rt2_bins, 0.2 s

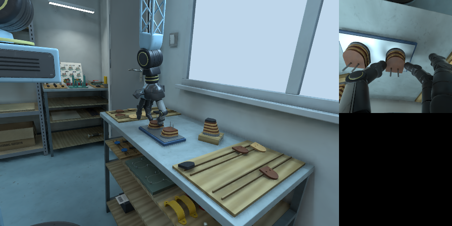R 557 57 62, 16 3 -99, -13 99 1, 46, tips 0 -36 176, 30 95 177, 0 34 178, -30 95 176. Base. Camera 134 -631 307, 57 78 -25, 81 -58 7

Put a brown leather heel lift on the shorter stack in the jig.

0 128 128 128 128 128 128 165 128 121 129 128 128 128 128 136 129 128 128 128 128 128 128
